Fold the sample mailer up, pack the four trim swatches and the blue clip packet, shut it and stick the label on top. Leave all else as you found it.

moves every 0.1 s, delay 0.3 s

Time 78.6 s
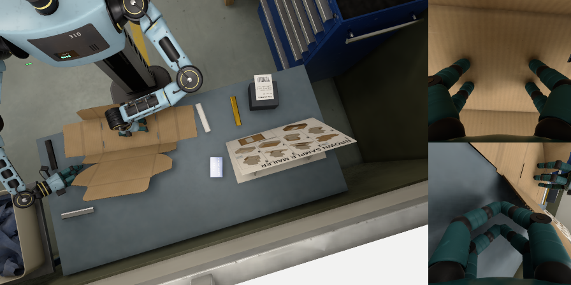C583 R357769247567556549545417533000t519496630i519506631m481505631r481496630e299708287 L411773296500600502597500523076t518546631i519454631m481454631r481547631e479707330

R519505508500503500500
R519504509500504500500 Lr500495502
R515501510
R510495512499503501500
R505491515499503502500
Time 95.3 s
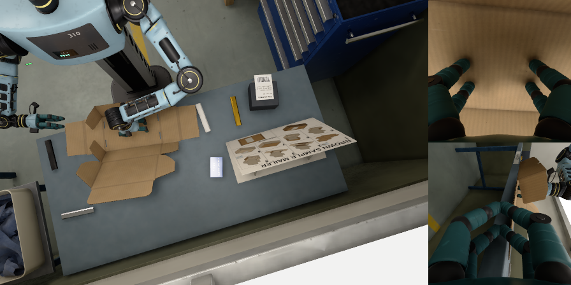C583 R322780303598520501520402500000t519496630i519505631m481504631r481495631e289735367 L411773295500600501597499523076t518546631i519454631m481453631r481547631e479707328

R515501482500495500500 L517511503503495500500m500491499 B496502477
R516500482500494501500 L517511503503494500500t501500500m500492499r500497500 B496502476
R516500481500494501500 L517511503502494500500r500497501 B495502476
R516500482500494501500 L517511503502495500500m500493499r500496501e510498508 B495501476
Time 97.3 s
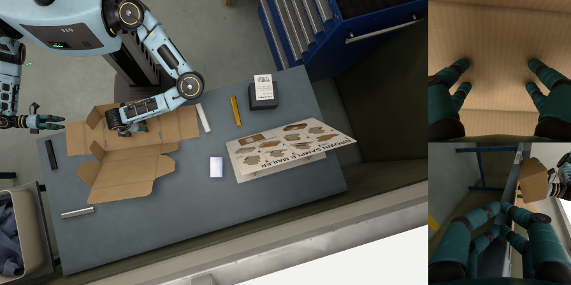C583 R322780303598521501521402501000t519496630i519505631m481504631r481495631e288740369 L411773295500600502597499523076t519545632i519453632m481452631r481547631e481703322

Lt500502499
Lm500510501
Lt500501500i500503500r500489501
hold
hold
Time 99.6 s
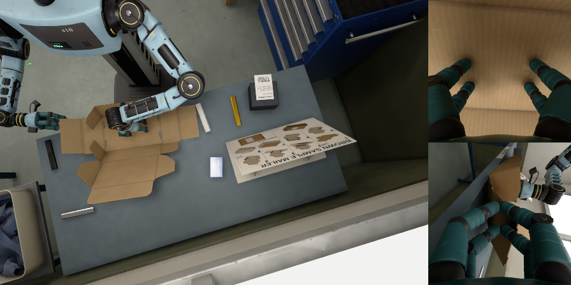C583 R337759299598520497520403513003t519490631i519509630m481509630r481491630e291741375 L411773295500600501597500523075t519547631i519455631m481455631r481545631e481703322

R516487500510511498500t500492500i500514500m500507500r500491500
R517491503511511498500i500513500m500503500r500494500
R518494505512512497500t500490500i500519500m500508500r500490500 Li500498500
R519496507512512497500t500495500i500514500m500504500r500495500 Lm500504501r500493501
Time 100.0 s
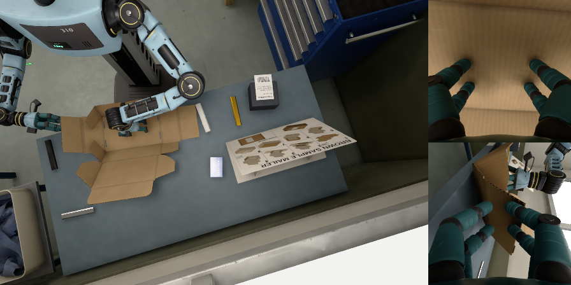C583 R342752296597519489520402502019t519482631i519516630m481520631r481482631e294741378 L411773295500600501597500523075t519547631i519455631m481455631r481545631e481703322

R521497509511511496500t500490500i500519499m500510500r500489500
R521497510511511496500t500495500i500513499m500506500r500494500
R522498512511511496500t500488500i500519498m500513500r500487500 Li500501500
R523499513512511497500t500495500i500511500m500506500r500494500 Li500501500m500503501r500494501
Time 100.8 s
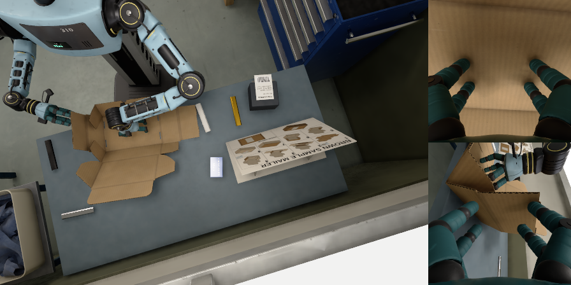C583 R355750301593519469510405472068t519463631i519547629m481536631r481464631e304738396 L411773295500600501597499523077t519547631i519454631m481455631r481545631e481703322

Ri500499501 Lm500503501r500495501
Ri500496502 Lm500502501
Ri500493502 Lr500496501
Ri500492502
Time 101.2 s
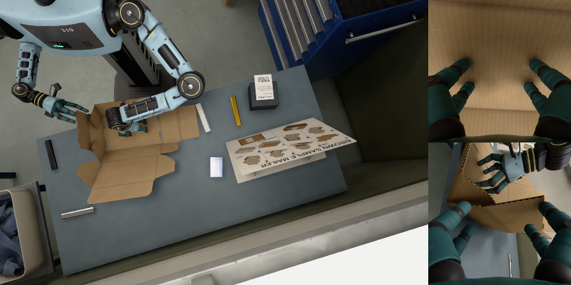C583 R360750305590522462507407463088t519455631i519558629m481545631r481454631e308736401 L411773295501600500597499523076t519547631i519454631m481455631r481545631e481704322

Ri500491501
Ri500491501 Lr500496501
R502501499i500489501 Lm500501500
R502501499i500488501 Lr500497501
Ri500487501
Ri500486501
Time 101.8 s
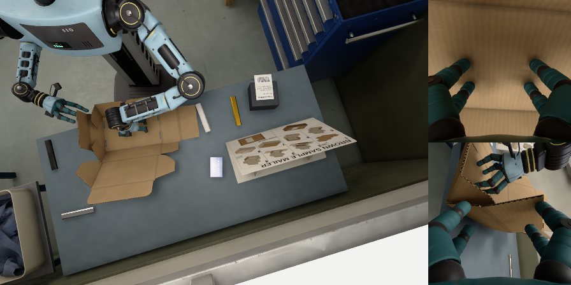C583 R360750305590521463507407463083t519454631i519554630m481546631r481454631e308736401 L411773295500600500597499523076t519547631i519454631m481455631r481545631e481704322

Ri500485501 Lm500500501
Ri500484501 Lr500498501
Ri500483501
Ri500482500
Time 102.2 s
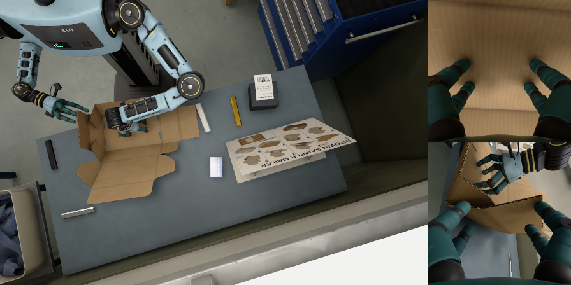C583 R360749304590521462506407463082t519454631i519552630m481546631r481454631e308737401 L411773295501600501597499523076t519547631i519454631m481455631r481545631e481704322

Ri500482500 Lm500499500
Ri500482500
Lr500499500
R501500499500499500500t500498500i500498501m500502500r500498500
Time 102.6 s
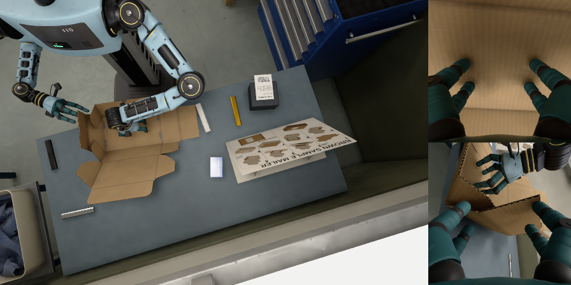C583 R360749304590521462506407463078t519454631i519548631m481546631r481454631e308737401 L411773295501600500597499523076t519547631i519454631m481455631r481545631e481704322

R503501499501496499500i500503501
R504503500502492499500t500496500i500508501m500504500r500496500
R505504500503490498500i500511501 Lm500498501r500500501
R505504500503489498500t500496500i500514500m500504500r500496500
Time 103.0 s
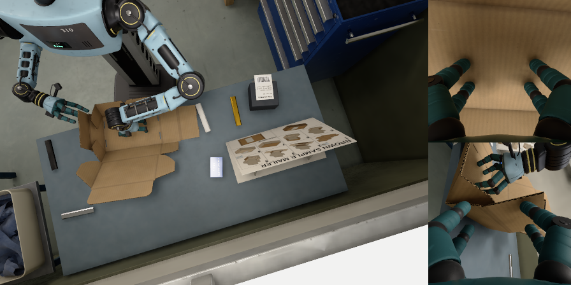C583 R360750304590521463507407463065t519454631i519534631m481546631r481454631e307737400 L411773295501600501597499523076t519547631i519454631m481455631r481545631e481704322

R506503500502489498500i500513499
R506504500502489498500t500497500i500513499m500503500r500497500
R507504500502489497500i500510499 Lm500497500
R507504500502488498500t500498500i500509499m500503500r500498500 Lr500501500
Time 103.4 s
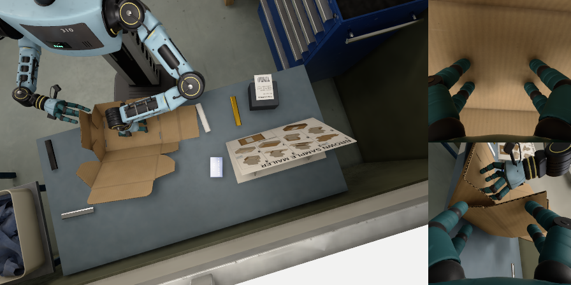C583 R361751305594520474509408461079t519450632i519545632m481550631r481450631e304739394 L411773295500600501597499523076t519547631i519454631m481455631r481545631e481704322

R508503500502488498500m500502500r500498500
R508503500501488498500t500498500i500505499m500502500r500498500
R508503500501489498500i500503499
R508503500501489498500t500498500m500503500r500497500 Lm500496500r500502501
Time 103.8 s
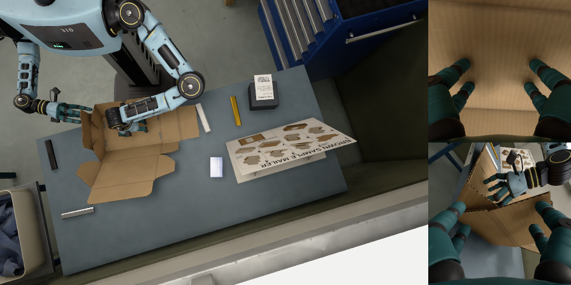C583 R364752306598517487511409461093t519447632i519556631m481552631r481448631e302742387 L411773295501600500597499523076t519547631i519454631m481455631r481545631e481704322

R508502501501489499500
R509502501501489500500t500496500i500501501m500504500r500496500 Lt500499500
R510503501501489503500
R510504501500490505500t500495500i500502501m500505500r500495500
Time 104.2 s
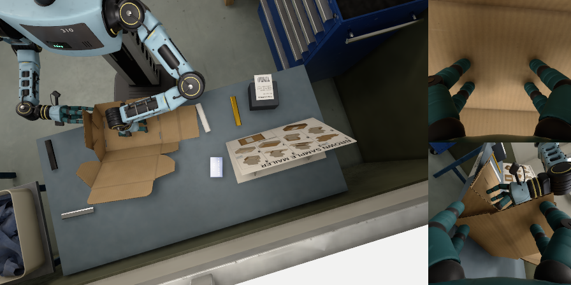C583 R366753306599515500514409461099t519445632i519560630m481554631r481446631e301744380 L411773295500600501597499523076t519547631i519454631m481455631r481545631e481704322

R510505502499490506500 Lm500495500
R509505502499491507500i500499501 Lr500503500
R507503501m500501500e501501489
Ri500498500
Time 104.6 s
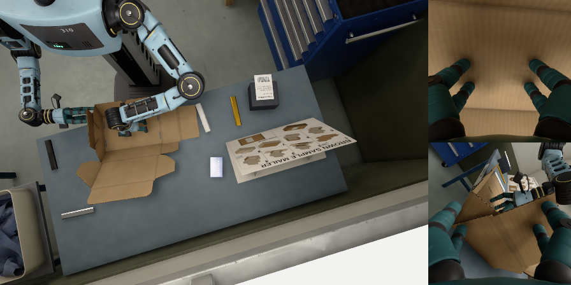C583 R369754307598517512521410462106t519441632i519563630m481559631r481441631e300744374 L411773295501600501597499523075t519546631i519454631m481455631r481545631e481704322

Ri500498500m500498500 Li500499500
Lm500494500
Rm500497501
Lr500504500
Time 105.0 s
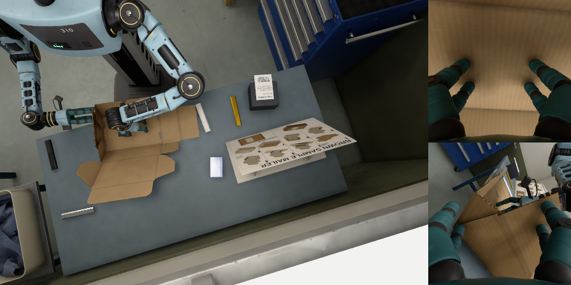C583 R371755307596522518527411465106t519439632i519561631m481563631r481439631e300745371 L411773295500600501597499523075t519546631i519454631m481455631r481545631e481703322

R501500500499502501500m500496501 Lr500504500
R502500501499505502500i500501500 Lr500504500
R502501502498508503500m500496501 Lm500493500r500504501
R502501502498510504500 Lr500505501
R502501502497510504500
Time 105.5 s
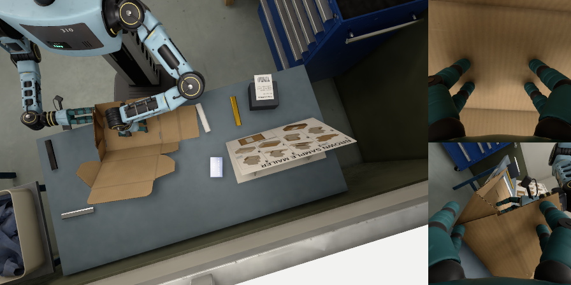C583 R371755307596523516527410465105t519439632i519560631m481562631r481439631e300744372 L411773295500600501597499523075t519546631i519454631m481455631r481545631e481703322

R503501502497510505500t500499499m500498501r500499499
R503500502497510504500m500500501r500499500 Lm500494500
R503500501498511504500t500499500m500502500
R503500501498511504500 Lr500505500
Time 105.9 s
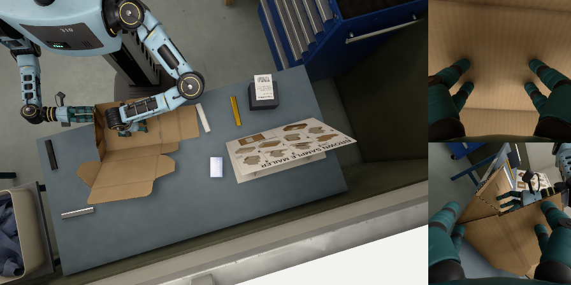C583 R371755308596528504527411465107t519439631i519562631m481559631r481439631e300743379 L411773295501600501597499523075t519546631i519454631m481454631r481545631e481703322

R503500501498511504500r500501500
R503501502498510505500t500501500r500501500 Lm500495500
R503501502497510505500i500498501m500500499 Lr500506500
R503500501497510505500t500502501i500494502m500496501r500504501
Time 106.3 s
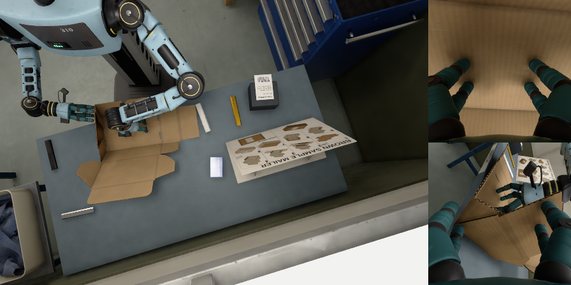C583 R372755308594532492527411464108t519438631i519562631m481561631r481438631e301742386 L411773295501600501597499523076t519546631i519454631m481453631r481545631e481703322

R503499501497510504500t500506501i500488502m500490502r500510502
R503499501497510504500t500510502i500482503m500484503r500516503
R503500501497510505500t500511502i500480503m500483503r500517503 Lm500496500
R504501501497510505500t500497499i500503499m500506498r500494498
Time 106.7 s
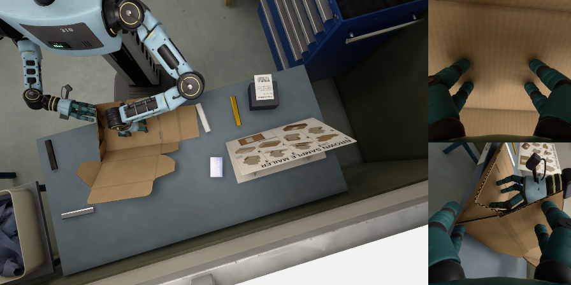C583 R373755308591536480527411464104t519441632i519560631m481558632r481442632e302740392 L411773295501600501597499523076t519546631i519454631m481453631r481545631e481703322

R504500501496510505500m500510497r500490497 Lr500506499
R504500500497510505500t500493497i500511497
R504499499497509505500t500497499i500506498m500504498r500496498
R504498497499507505500t500502501i500496501m500496501r500503501
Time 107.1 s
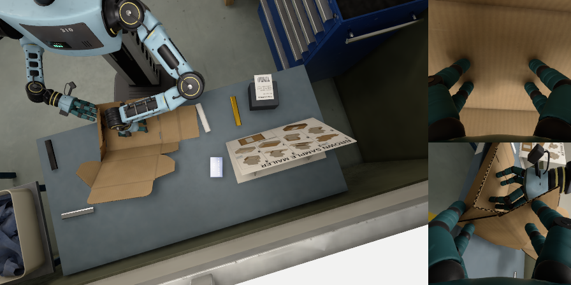C583 R373755309586539468527411464095t519444632i519554632m481553633r481447633e305737399 L411773295501600501597499523076t519546631i519454631m481453631r481546631e481703322

R504496494501504506500t500512502i500480503m500481502r500518502 Lt500501500m500497500
R504495491504502506500t500521502i500467502m500469501r500530501 Lr500502500
R504495489506501507500t500530500i500453496m500456495r500544495 Lt500501501i500501501r500497501
R504494489507501507500t499530499i500457493m500462493r500538493 Lr500496501
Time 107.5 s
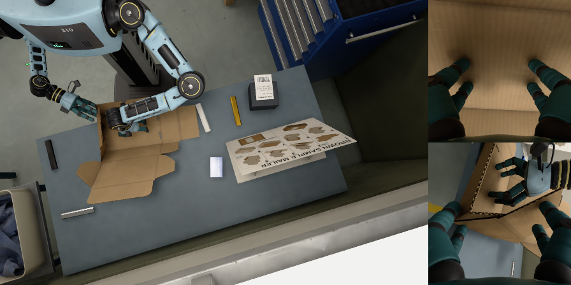C583 R374755308581543460529412463098t519443632i519557631m481553632r481447632e308735403 L411773295500600501597500523076t519545631i519453631m481452631r481550631e481703322

R504493489508501507500t499528497i500464488m500471489r500531489 Lt500501501m500498501
R505493491507500505500t499528493i500479491m500486493r500516492 Lr500495500
R504495494504500503500t499520495i500496497m500502499r500499499 Li500501500m500500501r500495500
Rt500513498i500503503m500507504r500493504 Lm500501500r500495500
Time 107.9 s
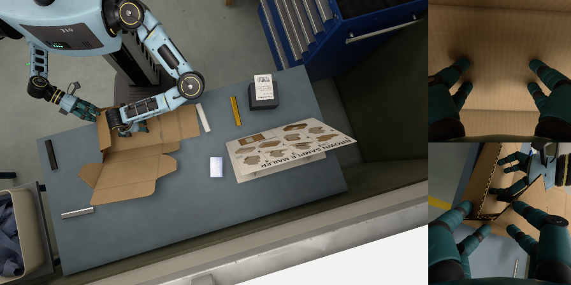C583 R375754305577553463535417456040t519462632i519517630m481510627r481487628e312739397 L411773295500600501597500523077t518547631i519453631m481451631r481550631e481703322

Rt500505500i500506504m500509504r500492504 Lr500495500
Rr500493504 Lm500502500
Rt499503500i500505502m500506502r500491503 Li500501500
Rt499502500i500506502m500506502r500490504 Lt501498500m500503500
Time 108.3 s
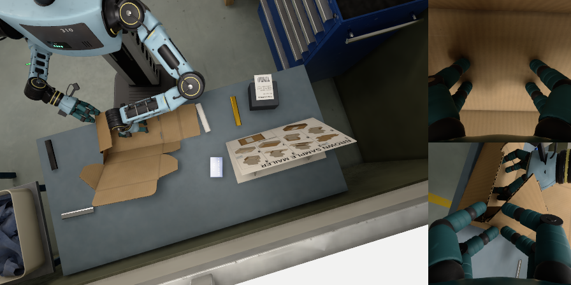C583 R375752304575556465538420453021t519476630i519512627m481511627r481491626e313741394 L411773295500600501597499523077t518547631i519454631m481451631r481546631e481703322

Rt499501500i500506502m500506502r500489504
Rr500489504 Lm500504500
Rt500501500i500504501m500503501r500488504 Lt501497500r500498501
Rm500502501
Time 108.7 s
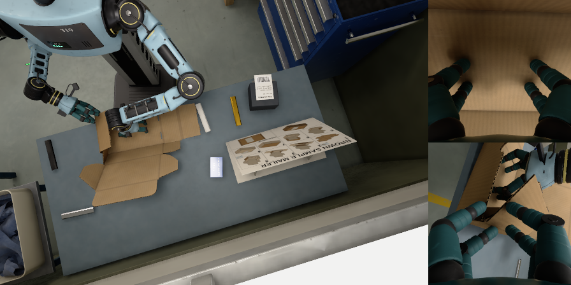C583 R375752304575556465538420453027t519475630i519518629m481518630r481490626e313741394 L411773295500600501597499523077t518547631i519454631m481452631r481545631e481703322

Rm500502500 Lm500505500
Ri500502501m500502500 Lm500505501
Lt500498500r500499501
Rr500488504
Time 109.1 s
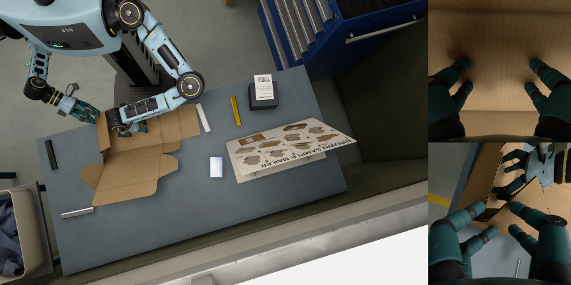C583 R375752304575556465538420453031t519474631i519521630m481521631r481489626e313741394 L411773295501600501597499523076t519546631i519454631m481453631r481545631e481703322

Rt499502500
hold
Lt499499501
Rt499502500
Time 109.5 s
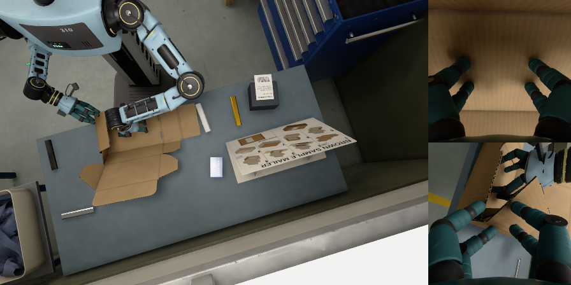C583 R375752304575556464538420453032t520474631i519522631m481522631r481489626e313741394 L411773295501600501597499523074t519545631i519454631m481454631r481546631e481703322

hold
Lt499500500
hold
hold
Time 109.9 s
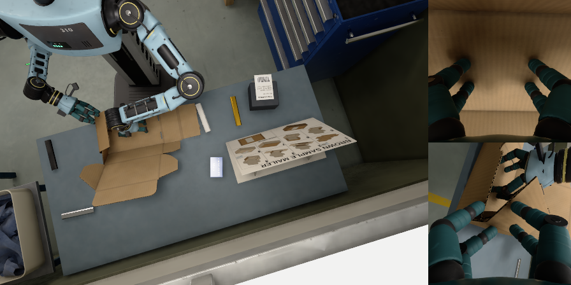C583 R375752304575556464538420453033t519473631i519522631m481522631r481489626e313741394 L411773295501600501597499523074t519545631i519454631m481454631r481546631e481703322

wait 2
Lt500501500i500500501
hold
Li500499501r500498500
Rt500503500i500499500m500498500r500490505 Lt501501500
R504503499t500507498i500493498m500493498r500495503 Li500499500m500502500
R503503499t500505499i500494499m500494499r500497502
R502503499501500499500t500501500i500498500m500499500r500499501
R500503498501501497500t500497500i500502500m500505501r500498500
R500504497501502496500t500495500i500504500m500508501r500496500 Li500499500
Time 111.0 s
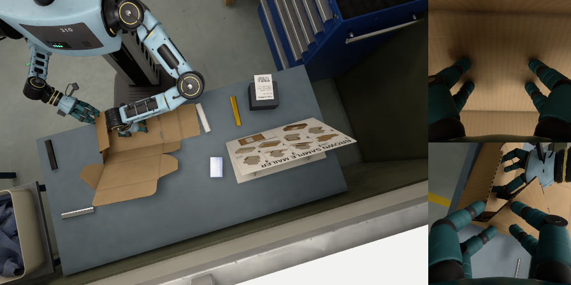C583 R374752304575556464538420453031t519475631i519522631m481519630r481489626e313741394 L411773295500600501597500523075t519546631i519455631m481454631r481546631e481703322

R500505496501502495500t500493500i500507500m500509501r500493501
R500505495501502495500t499485500i500517500m500516500r500474504 Li500499500
R500505495501502495500t499485500i500519500m500514500r500466505
Ri500518500m500511500r500468505 Lt500502500m500502501
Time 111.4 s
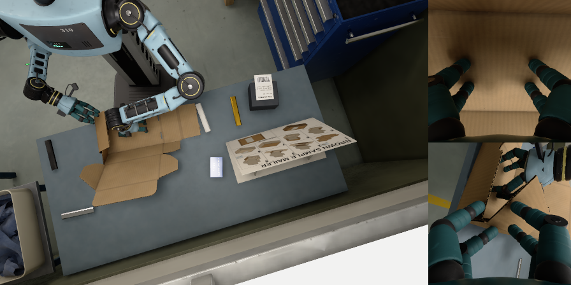C583 R374752304576554464534419452036t519471631i519523630m481522630r481490625e313740395 L411773295500600501597499523075t519546631i519454631m481454631r481546631e481703322

Rt499500500i500512499r500487502
Rt500504500r500498501
Rt500505500i500503500r500503500 Lr500499501
Ri500500501r500503500 Li500499500
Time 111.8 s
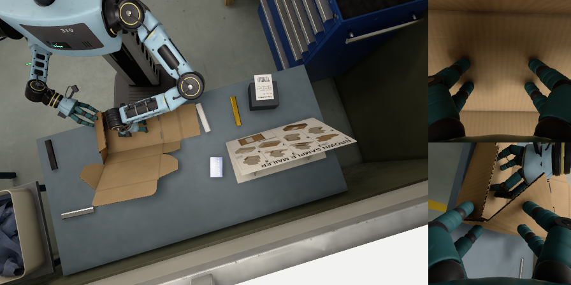C583 R374753302578550463529418451070t519457631i519542631m481536631r481460630e314740395 L411773295500600501597499523075t519546631i519454631m481454631r481546631e481703322

Rt500505500i500491501m500493500r500508500
R501500499500500502500t500509499i500482500m500485498r500514499
R502501499501499504500t500505500i500487500m500490499r500508500
R503501498502498506500t500507499i500488499m500491499r500507499
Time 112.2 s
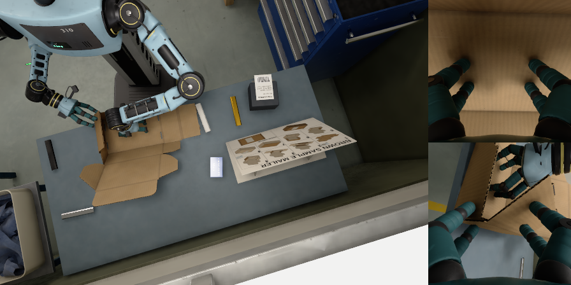C583 R374753302578550463529418451069t518461631i519546630m481537631r481461631e314740395 L411773295500600501597499523076t519546631i519454631m481454631r481546631e481703322

R504501498503498506500t500507499i500490499m500494499r500506499
R505501497503498507500 L504500500503497502500r500500501
R504501497503498507500t500505500i500493500m500498500r500503500 L509488498505492506500
R504501497503498506500t500503500i500496500m500501501r500500501 L514479495507487509500
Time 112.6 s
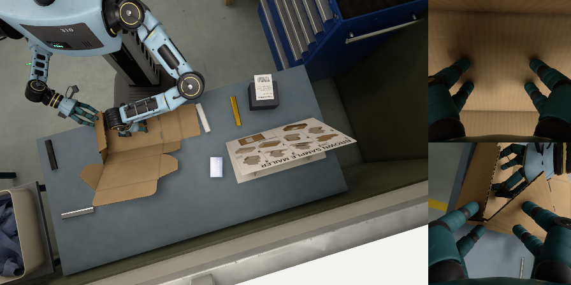C583 R374753302576554464533420450054t518466631i519536630m481526630r481471630e314741393 L411773295501600501597499523077t519547631i519454631m481454631r481545631e481703322

Rt500502501m500501501r500499501 L517475495508484511500t500499500m500499500r500501500
L518478495509482512500r500501499
L518484496509482512500m500498499
Ri500497500 L518487495509482512500t500501500m500498499
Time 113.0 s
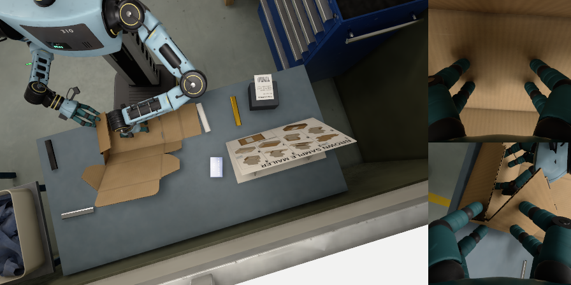C583 R375754301573560468539424448046t519471630i519533630m481523630r481474630e315743388 L414769294494600505595504532078t519547631i519453631m481456632r481546632e486701326

L518489495509482512500t500501500
Rr500499500 L518490495509482512500r500501500
Rm500501501 L518491496509482512500
L518491496509482511500i500499500m500499500
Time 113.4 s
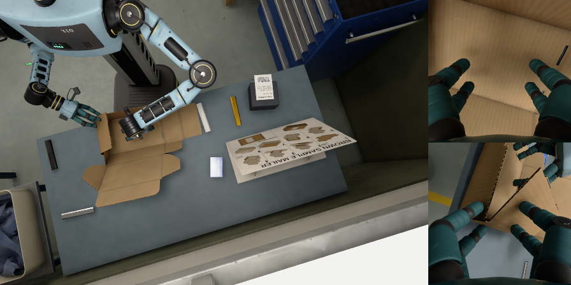C583 R375754301573561469540425448046t519471631i519533631m481524630r481474631e315743388 L419763292478597513585512552077t519547631i519453631m481454631r481546631e492698333

L518490496509482511500
L519490497509482511500r500501500
L519489496508482512500
L518489496508482512500t500501500i500499500m500499500
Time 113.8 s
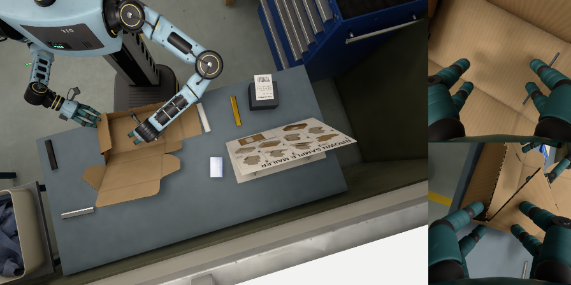C583 R375754301573561469540425448046t519471631i519533631m481524631r481473631e315743388 L425760291462591516570517569078t519547631i519453631m481453631r481547631e497696339

L517489494508482512500r500501500
L517489493509482512500t500502500i500498500m500498500r500502500
Ri500497500 L518489492509482512500
L518489491509482512500t500502500i500498500m500498500
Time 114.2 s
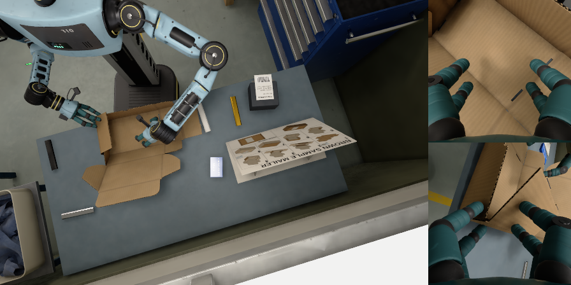C583 R375754301573561469540425448046t519471631i519533631m481525631r481473631e315743388 L431756289447583515551518584079t519548631i519452631m481452631r481548631e500694346

L517489492509482512500t500501500
L516488491509482512500t500501500i500498500m500498500r500502500
L516488491508482511500t500501500
L516489490508482511500t500502500r500502500
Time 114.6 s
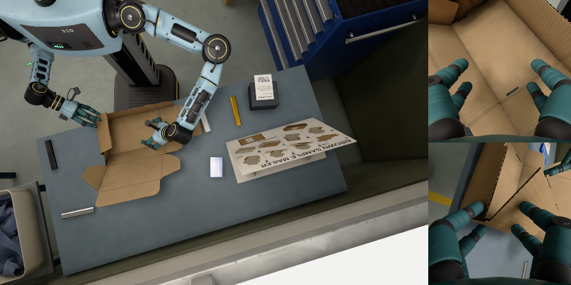C583 R375754301573561469540425448046t519471631i519533631m481525631r481473631e315743388 L437752286433574511531514594082t519549631i519451631m481451631r481549631e502692350

L516489490508482511500m500499500
L516489490509482512500i500498500m500498500r500502500
L516489491509481512500t500501500
L516489490509481512500t500501500
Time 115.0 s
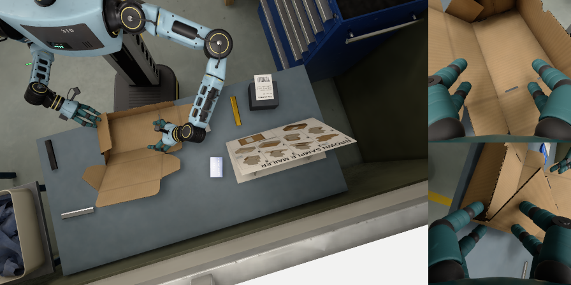C583 R376754301573561469540425448046t519471631i519533631m481525631r481473631e315743388 L442748283423564502509507599085t519551631i519449631m481449631r481551631e503691353

L517488491508481512500
L517488490508482512500t500502500i500498500m500498500r500502500
L516488491508482512500
L515488491508482512500t500502500m500498500
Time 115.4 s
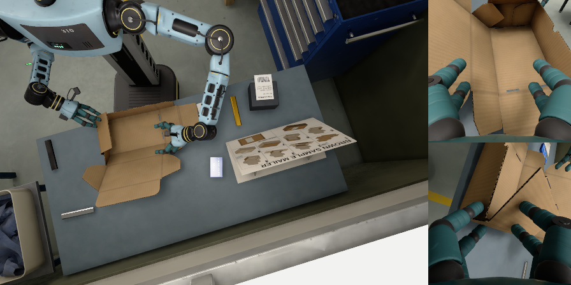C583 R376754301573561469540425448046t519471631i519533631m481525631r481473631e315743388 L448744279415553491487496599088t519552631i519448631m481448631r481552631e504689356

L514488491509482512500
L514489492508483511500t500501500i500498500m500498500r500502500
L511490493507485510500m500499500
L510492494506487508500
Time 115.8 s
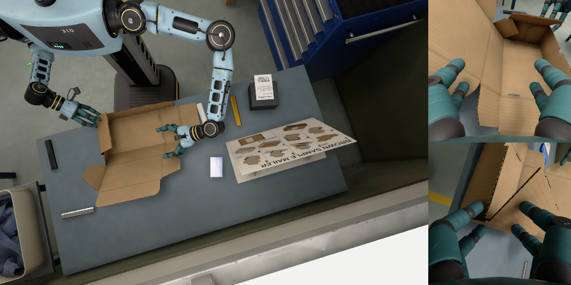C583 R376754301573561469540425448046t519471631i519533631m481525631r481473631e315743388 L454740275412542477468484593091t519554631i519447631m481446631r481553631e504687359

L509492494506487508500t500501500m500499500
L510492493507486509500e500514515
L512493492507484510500t500503500i500498500m500498500r500502500e499517517
L513495490508483511500t500502500m500498500e498518516
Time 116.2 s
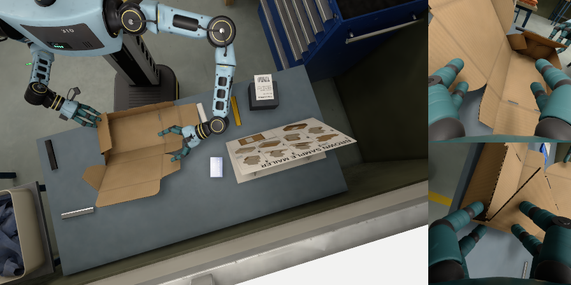C583 R376754301573561469540425448046t519471631i519533631m481525631r481473631e315743388 L458737272413535466455472585093t519554631i519445631m481445631r481555631e505687362

L513498487508482511500t500504500i500496500m500496500r500504500e497517513
L509504485508482511500e496522510
L506508482508481512500t500504500i500495500m500495500r500505500e494526508
L503512481508481512500i500497500m500497500r500503500e492529506
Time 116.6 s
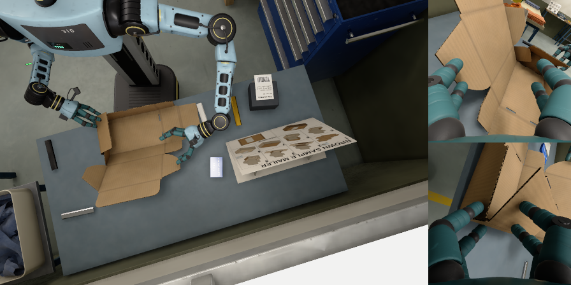C583 R376754301573561469540425448046t519472631i519533631m481525631r481473631e315743388 L462735269416528453446459573097t519557631i519443631m481444631r481557631e504692367

Ri500497500 L502513480508481512500t500504500i500496500m500496500r500504500e490530505
L500514481509481511500m500497500e490528505
L498512482507484511500t500498500i500501500m500502500r500499500e488529503
L496510484502494512500t500489502i500515503m500516503r500485503e483536494
